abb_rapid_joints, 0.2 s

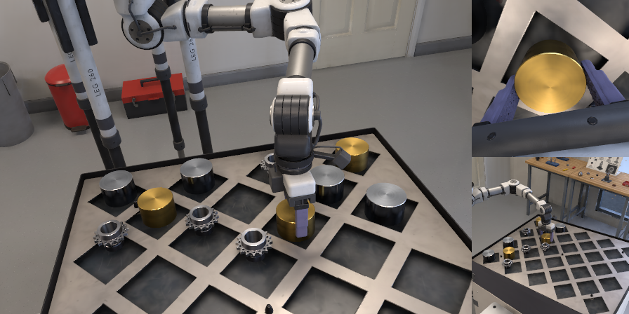R joints -49 94 93 93 89 81 70, 809 11 46, 11 -5 -99, 90 -41 12, 75. Torso joints 682. Base. Camera 1230 -342 676, -66 37 -65, 55 83 -8
MoveAbsJ [-48.9,93.7,92.5,93.4,89.0,80.8,70.0], vmax, fine, tool0;
g_MoveTo 74.9;
Set_torso [681.5];
Set_base [0.0,0.0,0.0];

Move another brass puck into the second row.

MoveAbsJ [-49.1,94.4,91.9,93.6,88.3,81.5,69.9], vmax, fine, tool0;
g_MoveTo 64.9;
Set_base [0.1,0.0,0.0];
